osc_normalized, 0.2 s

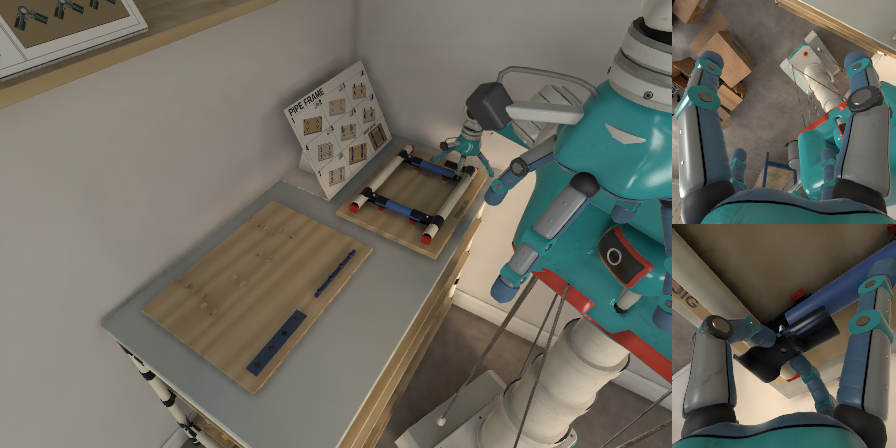R -197 -586 866, 1 -5 -100, -83 -56 2, 24, tips 0 -19 111, 88 0 115, 0 18 111, -95 0 108. L 416 -17 1391, 0 0 -100, 0 -100 0, 126, tips 0 73 123, 73 0 123, 0 -73 123, -73 0 123. Base. Camera 679 60 1616, -39 -60 -70, -84 54 0

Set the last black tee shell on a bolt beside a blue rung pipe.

[-0.002, 0.001, -0.021, -0.010, -0.002, -0.014, 0.86, 0.000, 0.000, 0.000, 0.000, 0.000, 0.000, 0.000, 0.000, 0.000, 0.000, 0.000, 0.000, 0.000, 0.000, 0.000, 0.000, 0.000, 0.000, -1.00, 0.000, 0.000, 0.000, 0.000, 0.000, 0.000, 0.000, 0.000, 0.000, 0.000, 0.000, 0.000, 0.000, 0.000, 0.000]
